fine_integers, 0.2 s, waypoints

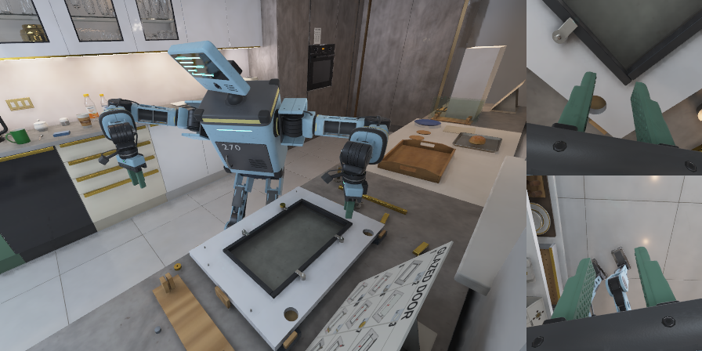R 473 -301 163, 0 0 -100, -26 -97 0, 40. L 408 498 114, 0 0 -100, -100 -9 0, 36. Base. Camera 1103 435 610, -84 -28 -47, -29 96 -5
47349,-30075,16346,-31141,4085,-26,4033,40832,49829,11450,23190,-21126,21,3590,0,0,0

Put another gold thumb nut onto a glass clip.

47346,-30074,16345,-31143,4086,-23,4033,40786,53007,11350,24693,-19350,27,3590,-13,6,-2
